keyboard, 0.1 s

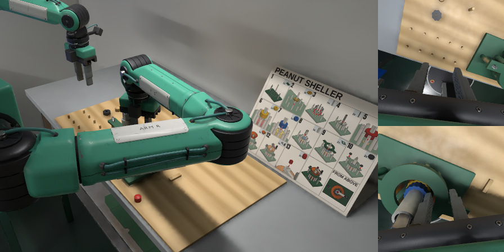R -137 604 896, 0 100 0, 94 0 -33, 30. L -350 522 1095, 0 100 0, 75 0 -67, 44. Camera 723, 1 54 84, 100 -1 0

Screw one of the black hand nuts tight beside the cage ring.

R> d7 r5 s1 z5
